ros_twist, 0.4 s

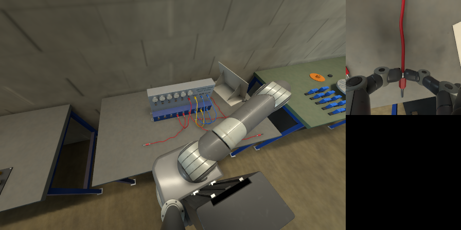R 250 -708 890, 5 -2 -100, 91 -40 5, 2, tips 0 -14 158, 30 117 163, 0 11 160, -30 117 163. Base. Head -24 56. Camera 5 127 1697, 51 -22 -83, -40 -91 0

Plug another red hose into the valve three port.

twist: {linear: {x: -0.122, y: -0.069, z: 0.140}, angular: {x: 0.00, y: -0.01, z: -0.01}}
gripper: {position: 0.000}
thumb: {thumb_x: 0.000, thumb_y: 0.006, thumb_z: -0.003}
index: {index_x: 0.000, index_y: -0.006, index_z: 0.003}
middle: {middle_x: 0.000, middle_y: -0.009, middle_z: -0.005}
ring: {ring_x: 0.000, ring_y: -0.006, ring_z: 0.006}
cmd_vel: {linear: {x: 0.000, y: 0.000}, angular: {z: 0.000}}
head: {pan: 0.00, tilt: 0.00}
